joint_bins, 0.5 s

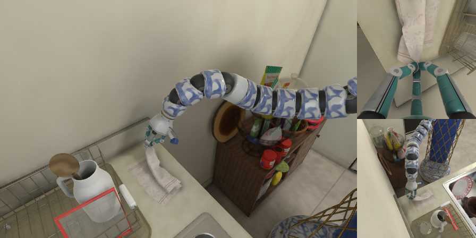R joints -28 14 23 19 37 -30 5, 940 -87 994, 52 14 -84, 83 17 54, 1, tips 0 -4 147, 7 8 147, -9 6 148. Torso joints 669. Camera 733 441 1573, 12 -76 -64, -99 -12 -4

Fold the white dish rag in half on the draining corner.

160 113 128 140 151 142 127 71 128 128 128 128 128 128 128 128 128 128
